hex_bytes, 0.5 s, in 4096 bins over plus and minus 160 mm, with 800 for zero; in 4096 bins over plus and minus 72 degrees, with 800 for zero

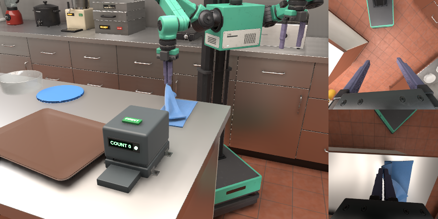R 14 403 1177, 1 100 0, 91 -1 -41, 4. L 517 264 1232, 0 100 0, 92 0 40, 80. Camera 486, 0 41 91, 100 0 0

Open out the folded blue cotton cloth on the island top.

805564AC88058057FFBA47FC7FC802800800800000
